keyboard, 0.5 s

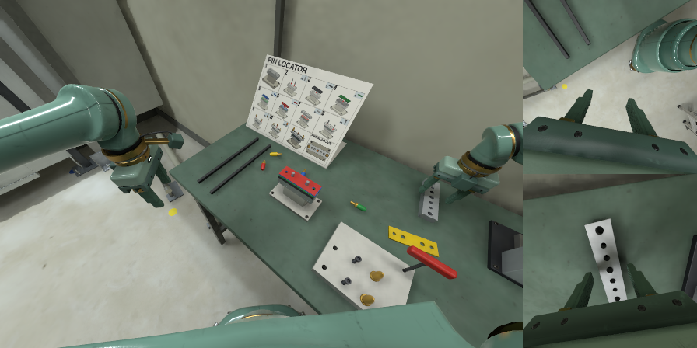R 546 460 299, 0 100 -1, 82 -1 -57, 60. L -246 357 242, 2 100 -1, 11 -1 -99, 61. Base. Camera 500, 0 77 64, 100 0 0

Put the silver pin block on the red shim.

R> f23 s1
